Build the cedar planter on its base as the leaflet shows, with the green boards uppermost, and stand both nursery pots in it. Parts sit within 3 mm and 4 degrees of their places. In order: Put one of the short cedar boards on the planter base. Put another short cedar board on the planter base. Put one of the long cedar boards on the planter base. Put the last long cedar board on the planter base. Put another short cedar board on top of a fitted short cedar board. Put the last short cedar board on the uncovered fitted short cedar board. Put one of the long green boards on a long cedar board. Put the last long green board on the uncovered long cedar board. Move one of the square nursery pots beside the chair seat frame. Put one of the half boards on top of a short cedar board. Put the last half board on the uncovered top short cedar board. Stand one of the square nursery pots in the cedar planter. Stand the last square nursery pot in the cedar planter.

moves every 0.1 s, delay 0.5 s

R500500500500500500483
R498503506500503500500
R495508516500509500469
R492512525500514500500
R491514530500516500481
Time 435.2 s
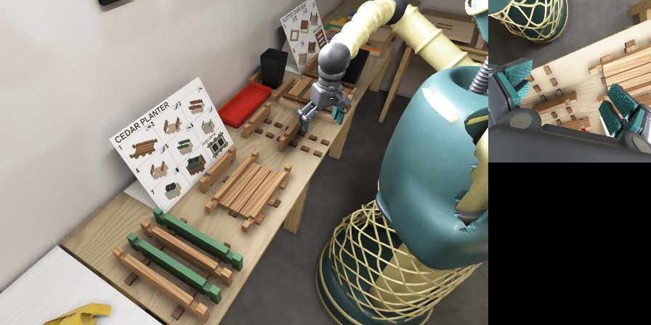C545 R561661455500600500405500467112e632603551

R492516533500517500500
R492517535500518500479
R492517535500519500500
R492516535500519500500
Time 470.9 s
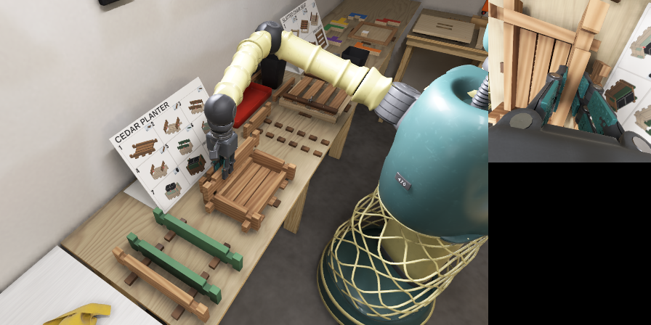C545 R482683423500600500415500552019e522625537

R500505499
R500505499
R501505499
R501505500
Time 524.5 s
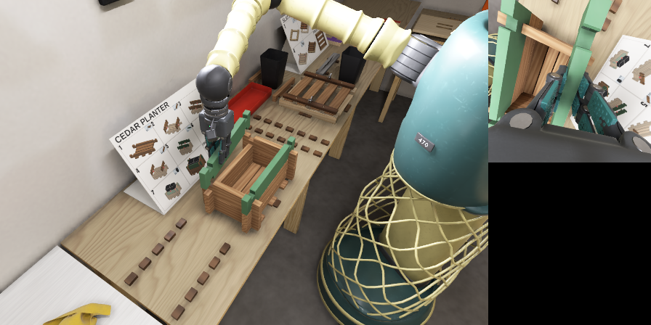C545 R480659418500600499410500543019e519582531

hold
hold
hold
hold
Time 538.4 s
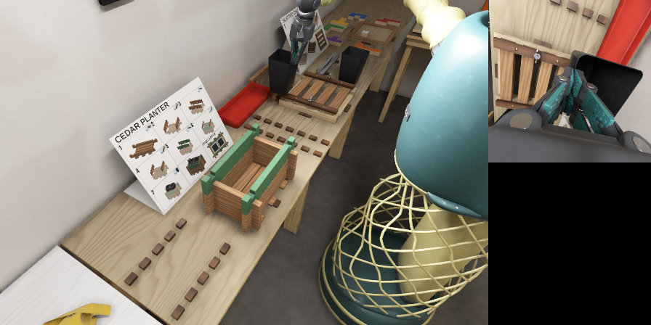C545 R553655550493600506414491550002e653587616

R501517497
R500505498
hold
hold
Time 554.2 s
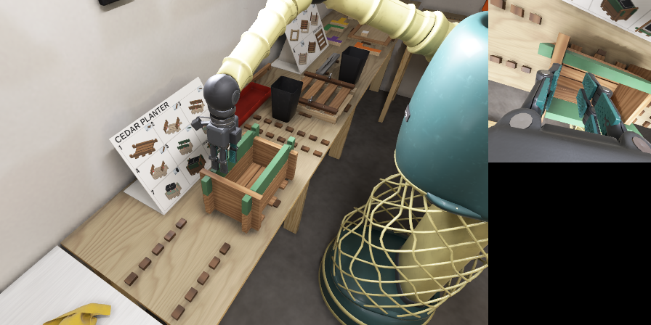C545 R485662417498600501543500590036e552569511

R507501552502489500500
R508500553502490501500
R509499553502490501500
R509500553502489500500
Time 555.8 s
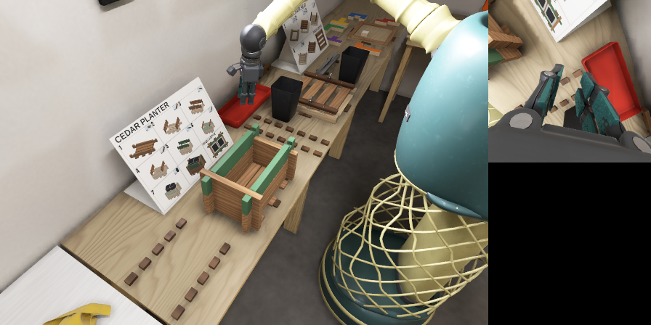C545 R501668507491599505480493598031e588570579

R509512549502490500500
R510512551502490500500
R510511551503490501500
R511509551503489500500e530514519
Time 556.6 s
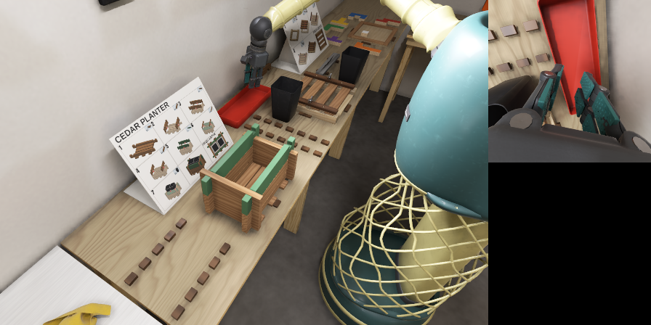C545 R507677552487599508450487586031e613580601

R508509550503490501500
R509510551503490500500
R508511552503490500500
R508511550503490500500e519514508
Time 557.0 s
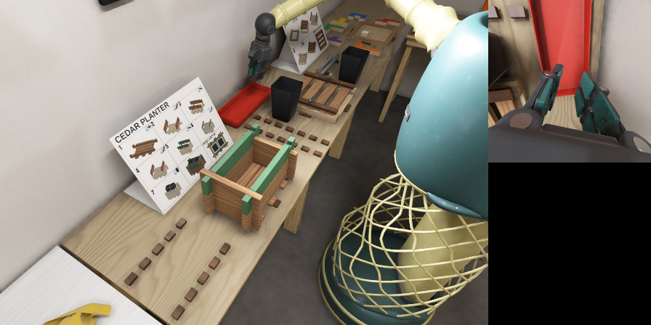C545 R512682578486599509435484575031e628587610

R509511548503490500500
R509511539503492500500
R506510528502494500500
R503506514
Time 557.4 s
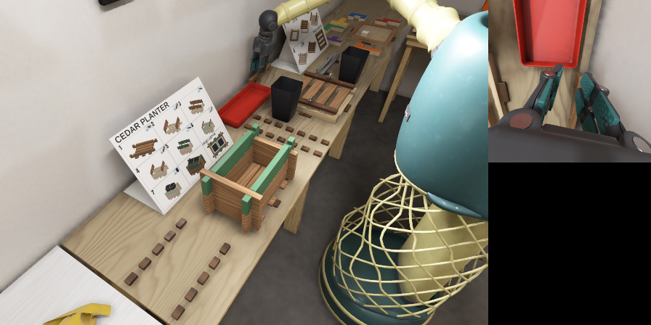C545 R516687601484598510425481563031e637591614

R501502504501499500500
hold
hold
hold
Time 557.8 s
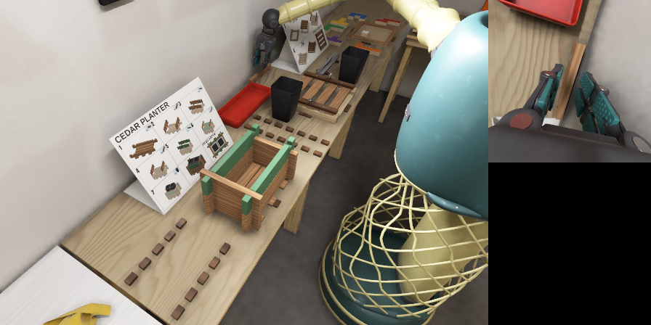C545 R519692617483598511418479553031e642596616

hold
R500499498
hold
hold
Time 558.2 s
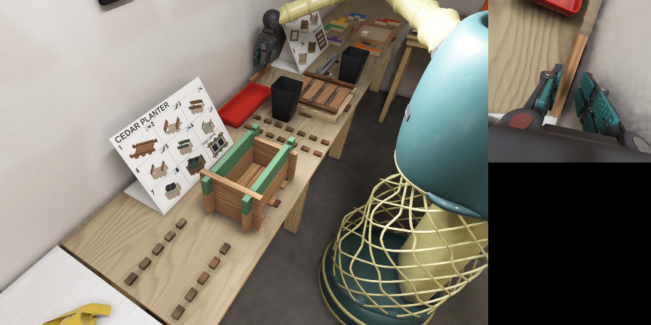C545 R520693620482598512417479551031e643597616

hold
R499505500
R498512502
R497516503
R497517504
R497515503
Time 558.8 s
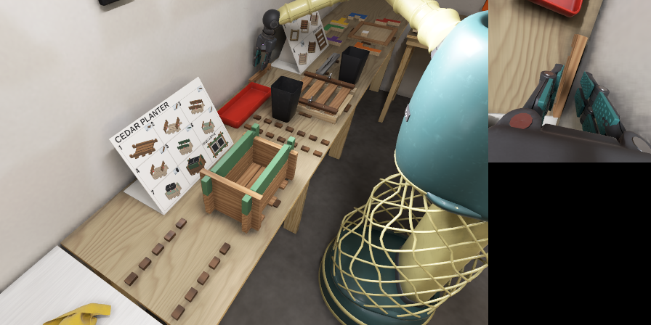C545 R520693619482598512417479551031e643596616

R498513502
R498510500
R499509500
R500508500
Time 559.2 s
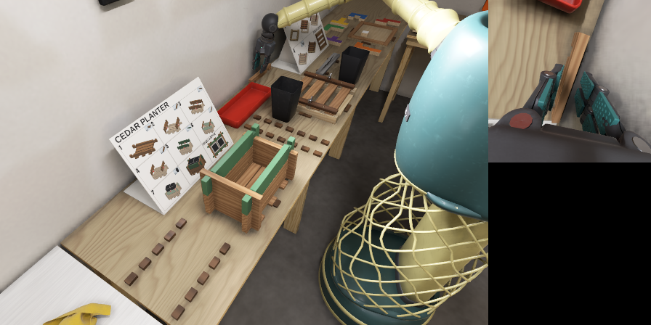C545 R518698621482598512417479551031e641598616

R500508500
R500506500
R500505499
hold
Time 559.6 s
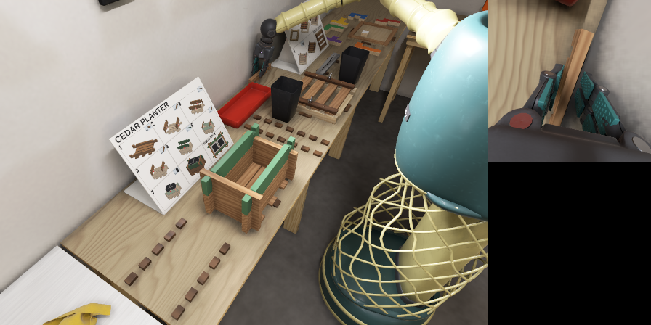C545 R518705622483598512417479551031e638600616

hold
R500499500500500500469
hold
R500500499
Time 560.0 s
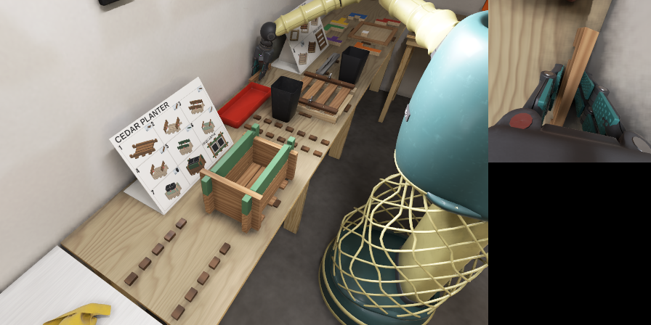C545 R518708622482598512417479551031e637601615

hold
hold
hold
R505485496
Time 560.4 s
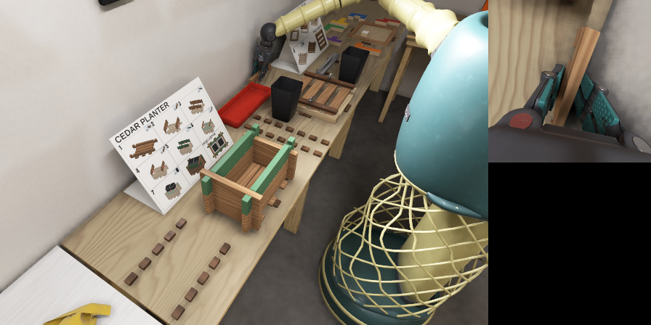C545 R518708622482598512417479551023e637601615

R509468493
R511454491
R510448491500500500500
R504443494e519488502
R499441497e511488500
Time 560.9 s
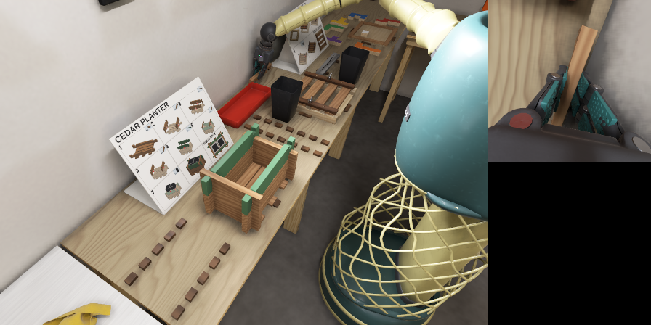C545 R518708622483598512417479551018e637601615

R498444499e507484498
R498450496500502499500
R494463489499504499500
R490477480498507500500
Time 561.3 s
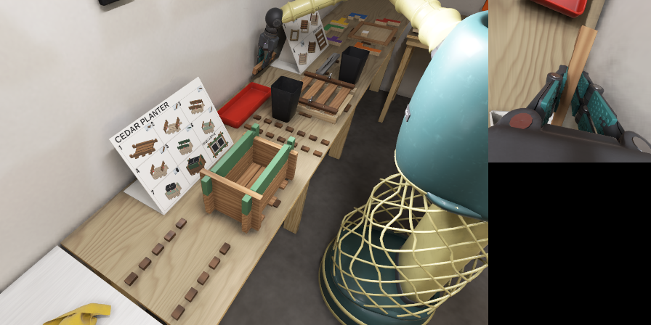C545 R522684618481598512417478551018e648595617

R488488466498511500500
R489494453497513499500
R494496447496514499500
R499496445496514500500
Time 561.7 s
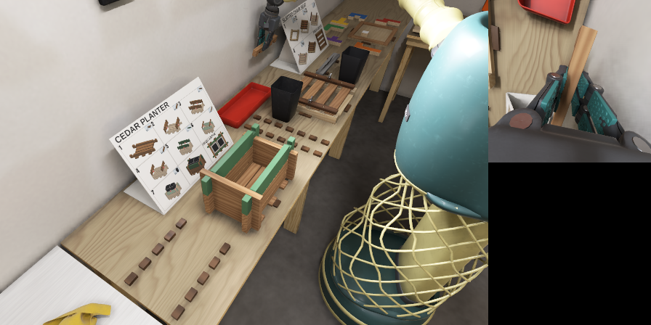C545 R521664616482598511418479554018e649588616

R501496445496514500500
R499497444496515499500e481491492
R498498444496515499500
R499498445497514499500
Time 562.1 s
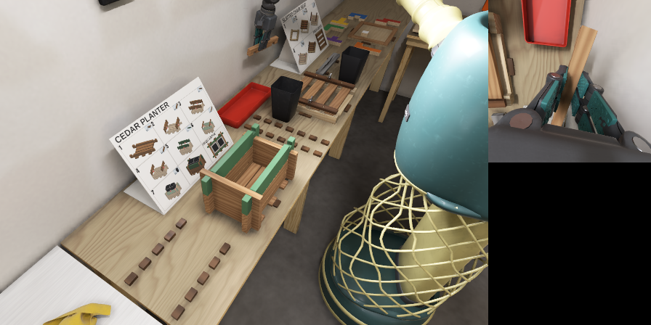C545 R517660598485598510430482569018e642583613

R501497446497514499500
R502497447497515499500
R501497446497515498500
R500497445497515498500e473488484
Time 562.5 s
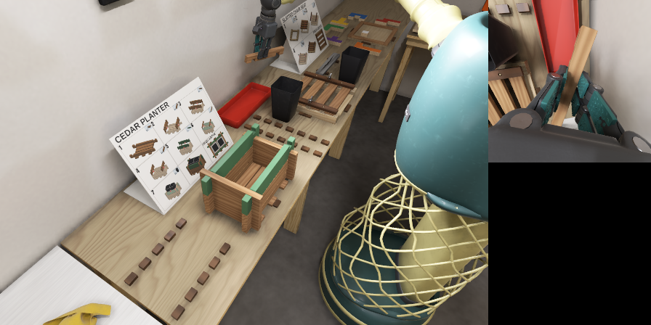C545 R516659574488599508448487584018e634578610

R499498444497515499500e472490483
R499499445497514499500
R500499444497514499500
R499498442497515499500
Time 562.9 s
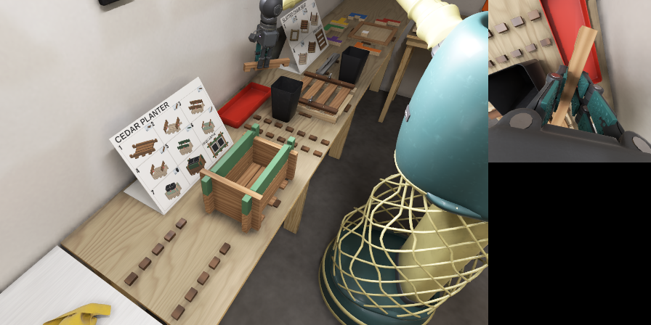C545 R517658550491599507468491594018e624572603

R498497442497515498500
R498497444498515498500
R498498445498515499500e469491471
R498498445498514499500
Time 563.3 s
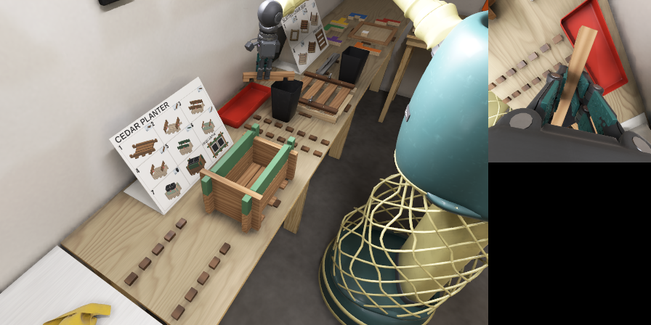C545 R517658529494600505487494599018e614568597

R499497445498514498500
R500497444498515498500
R500496443498515498500
R500496444498514498500
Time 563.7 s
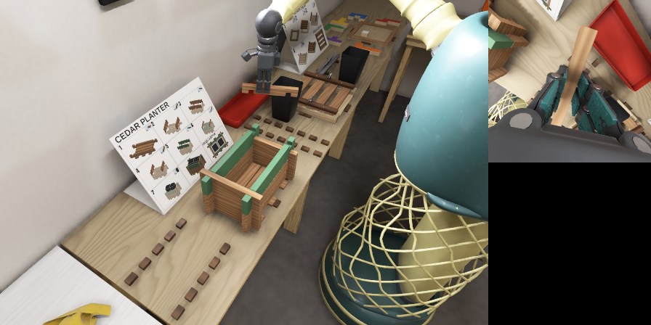C545 R516657503497600503510497599018e600561584

R499499450499513499500
R498505458499511499500
R498514471499508499500
R499520483499505499500
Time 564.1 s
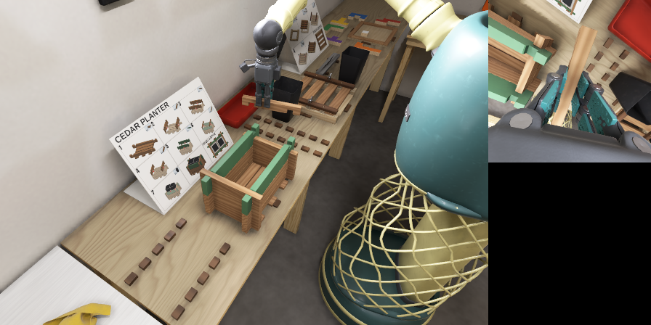C545 R516656476501600501535499594018e583556565

R499514494
R500505499
hold
hold
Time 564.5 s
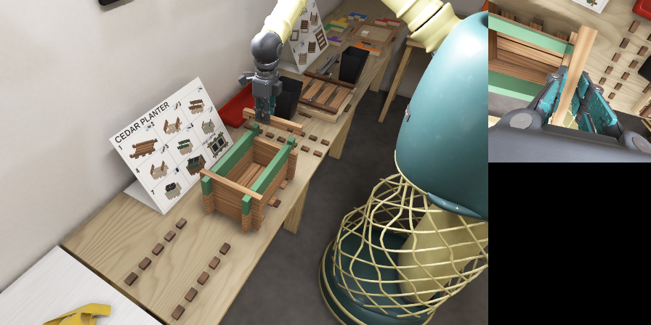C545 R515657458503600500549499587018e576553553

hold
hold
R500500501
R500500501
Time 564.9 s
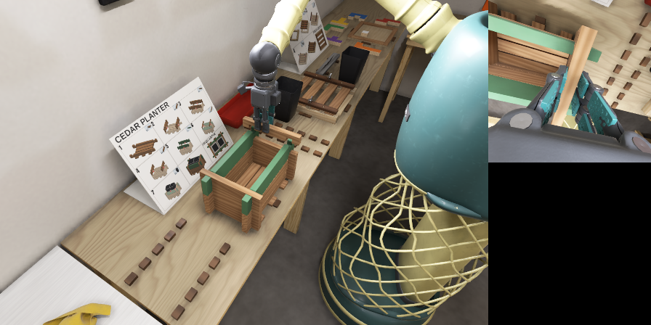C545 R515662455504600499552499585018e572556549

hold
hold
R500501501e500503503
R500503502500500501500e500504503
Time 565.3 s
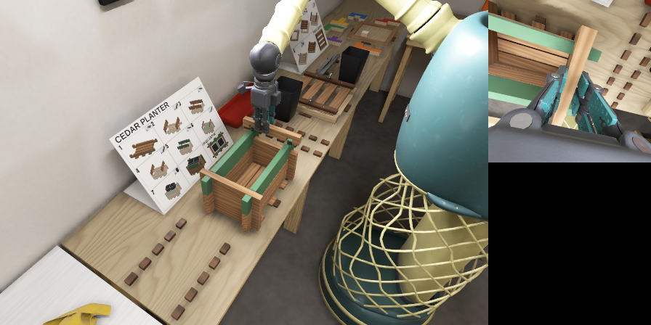C545 R515662455504600499552499586018e572556549

R499504502
R499504502501500501500
R499505501
R500506500
R500505500
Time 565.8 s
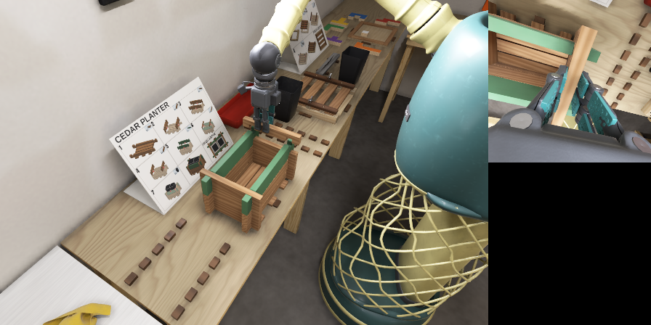C545 R515663456504600499552499585018e572556549

R500505500
R500505500
R501505500
R501505500
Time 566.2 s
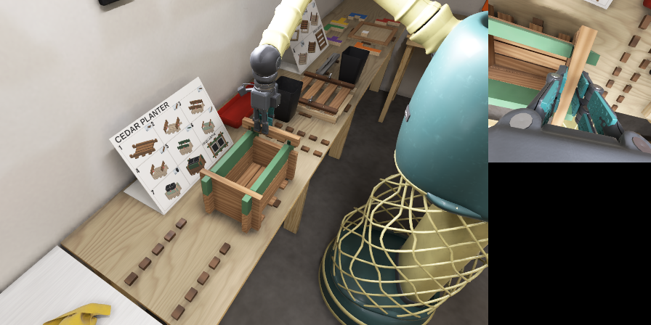C545 R515665457502600500552499586018e572557549

R500506500
R500506499
R500505499
R501505500
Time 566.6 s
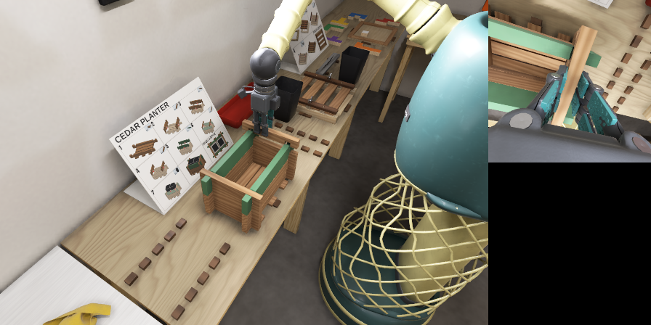C545 R515668457502600500552499585018e571558549

R501506500
R500507500
R500506500
R501505500
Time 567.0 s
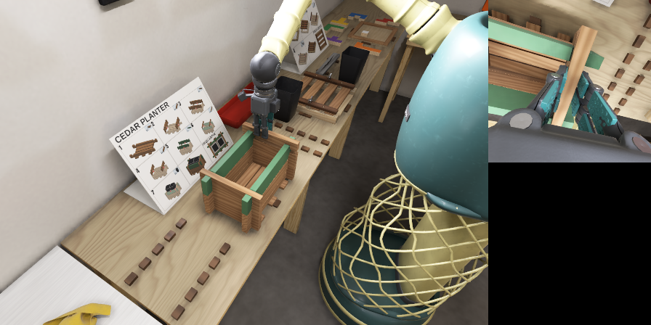C545 R515670457502600500552499585018e570559549

R501504500
hold
hold
R500500500500500500500
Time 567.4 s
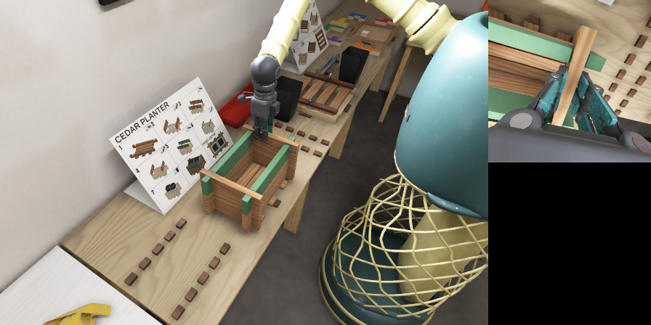C545 R515673457502600500552499585018e569561549

hold
hold
hold
R500500500500500500520
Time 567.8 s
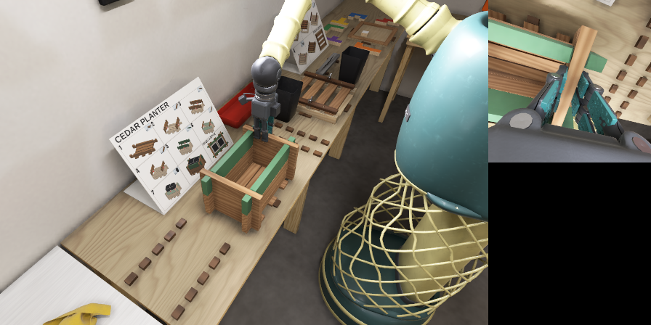C545 R515673457501600500552499585018e569560548

hold
hold
R500500499
R500499499
R501490501500500499500
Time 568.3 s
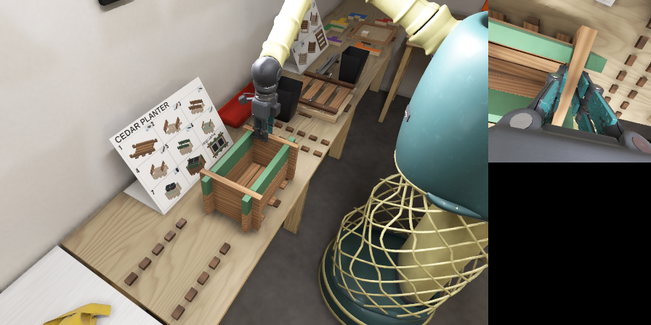C545 R515673457501600500552499586018e569560548

R502478504500500499508
R503474512
R506476521500500499500
R509482532501500499500
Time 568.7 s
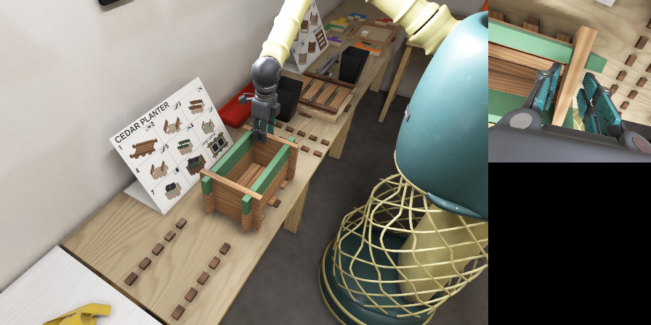C545 R515673457501600500552499586038e569560548

R512491542
R515496548501500499500
R517497552502500499500
R518497552502500499500
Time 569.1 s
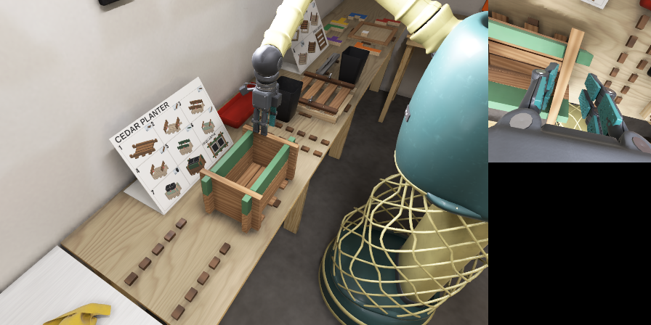C545 R516663462502600500552499586046e575556554

R518496551502500499500e534502534
R516495550502500499500e534504533
R514496550502500499500e534505530
R514497551503500499500e535505528
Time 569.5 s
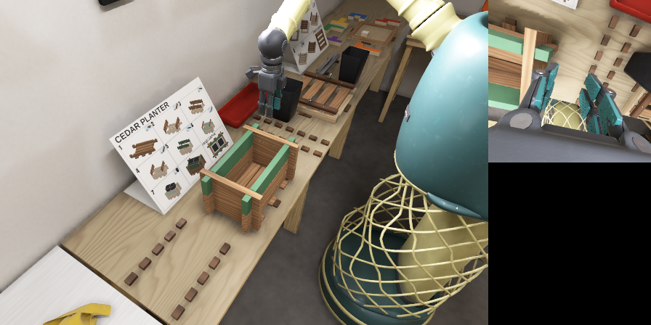C545 R522661480503600501552497586046e585554565

R516498551
R513501545502500499500
R509506536502500499500
R504506520
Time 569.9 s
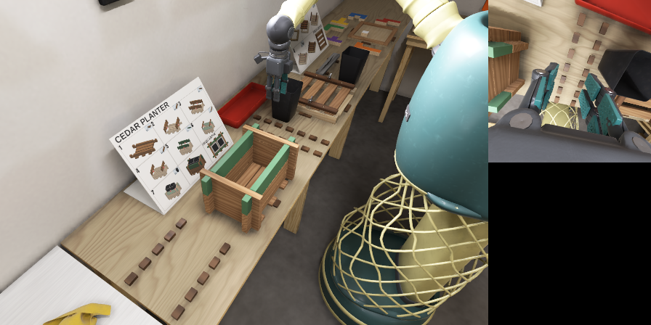C545 R530659505503600504552495586046e604555584

R501503506
hold
hold
hold
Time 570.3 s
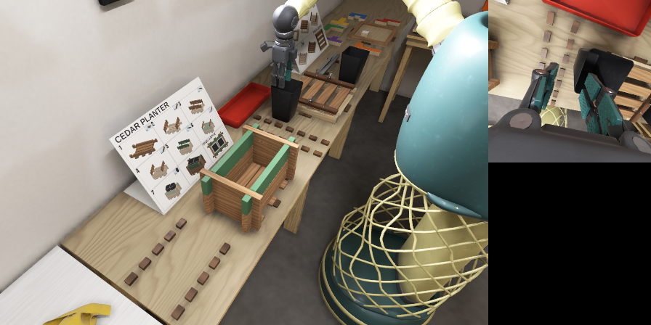C545 R535659525504600506551493585046e618559594

hold
R501513503500501500484
R503527505
R503531504
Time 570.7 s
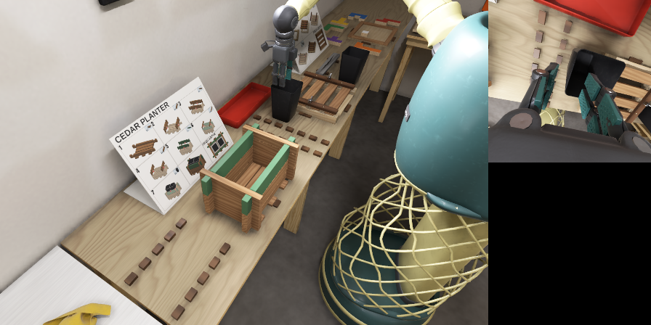C545 R536660527505600507551492585046e619559595

R502525502
R501514499
hold
hold
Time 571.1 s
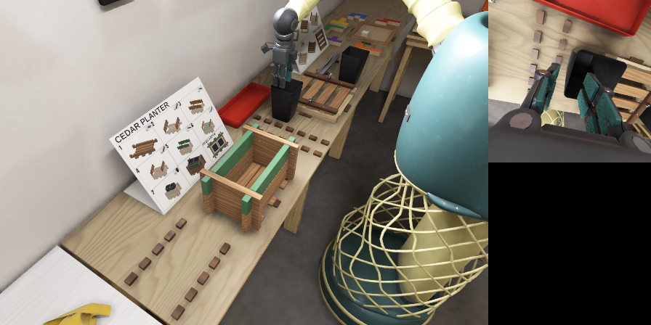C545 R536666528505600507552492585030e618561596

R500499500500500500470
hold
hold
hold
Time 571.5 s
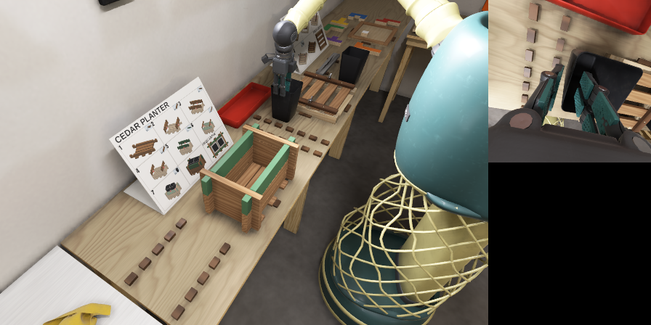C545 R537673528505600507552492585030e616564596

hold
hold
hold
hold
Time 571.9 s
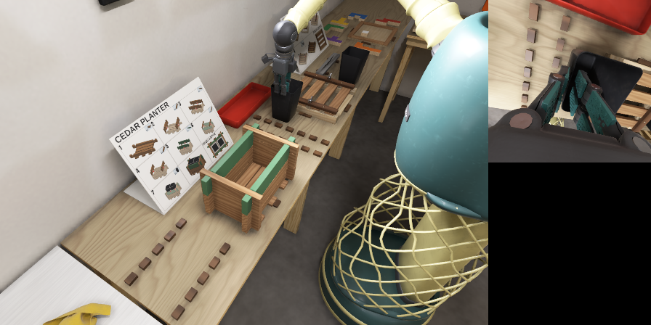C545 R537673528505600507552492585004e616564596

hold
hold
R500499499
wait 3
R500485498e504496500
R499471495e506490498
R496463488e502485493
R493462480e496482488
R489467469e486481481
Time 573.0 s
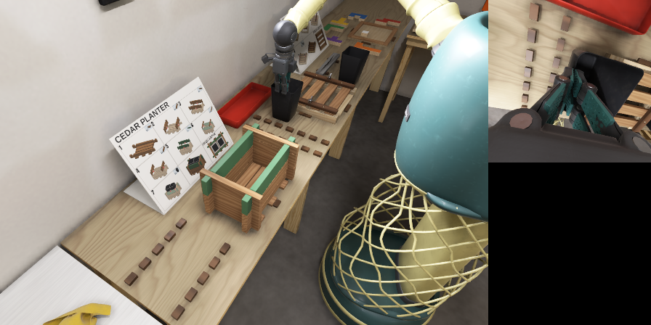C545 R537673528505600507552492585002e616564596

R487472461e478481475
R486474457e475481472
R487475456e476483472
R488475456e477484471
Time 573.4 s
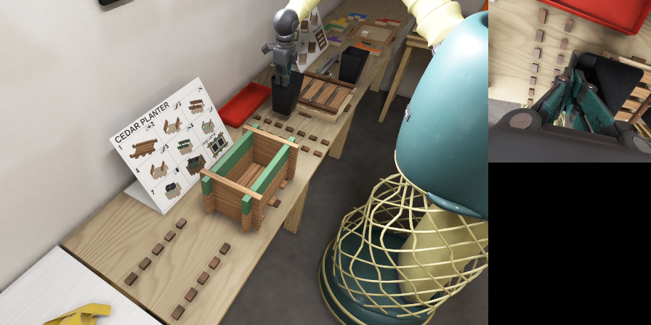C545 R536661525504600507552492585002e618560595

R488476457e478485471
R488475456e479485470
R487475456e480485469
R487474456e481486468
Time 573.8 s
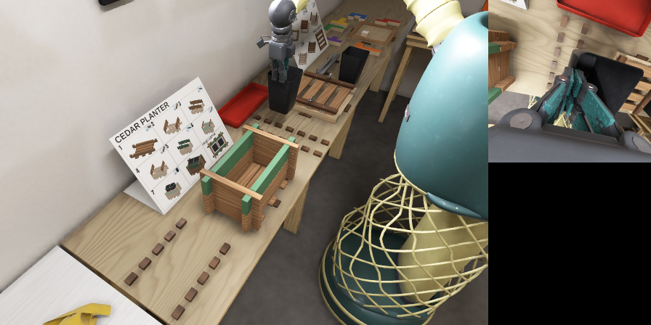C545 R530648508505600507552491585002e610551585

R488473456e481487467
R487477456
R486482455
R485491455500499500500
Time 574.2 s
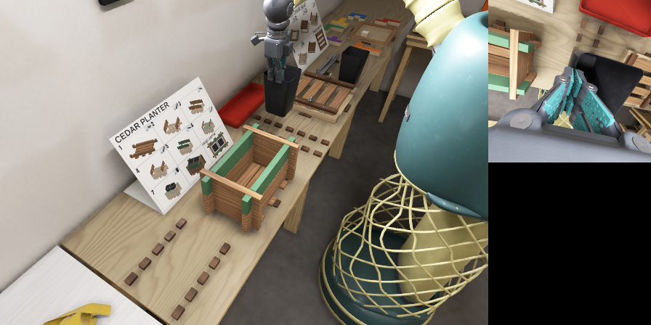C545 R524636486505600507552492585002e597542568

R484497454
R483500452
R483500452
R485501451
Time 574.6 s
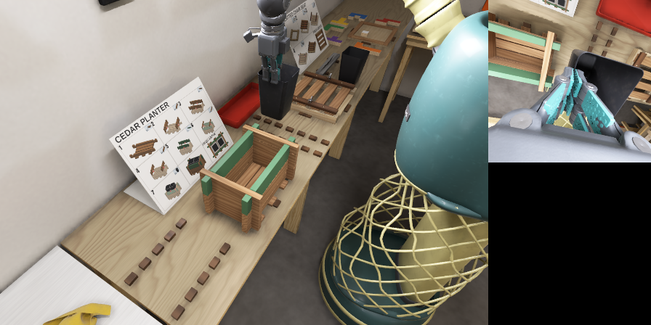C545 R519626469505600507552491585002e591538557

R486503452
R488506461
R490508471
R495505485
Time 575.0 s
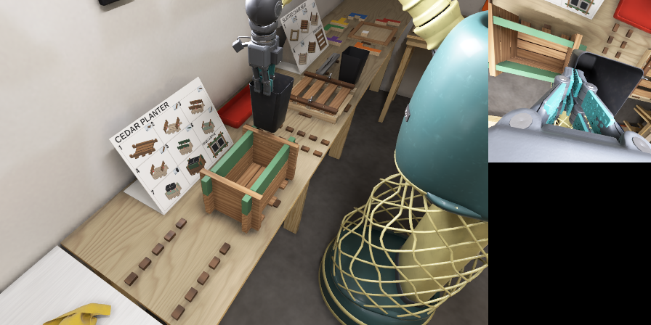C545 R512625448505600507551491585002e581537539

hold
hold
hold
hold
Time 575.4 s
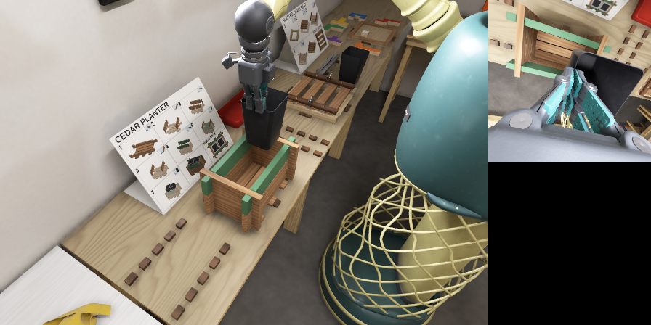C545 R506627429505600507551491585002e572539521

hold
R499511500
R499525501
R498536501
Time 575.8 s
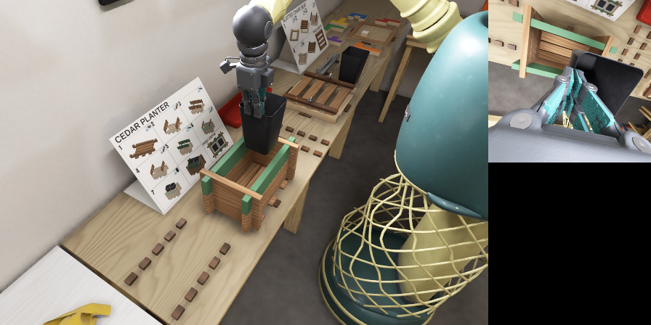C545 R505628427505600507551492585002e570540518

R498542501
R501543500
R502540500
R501538500
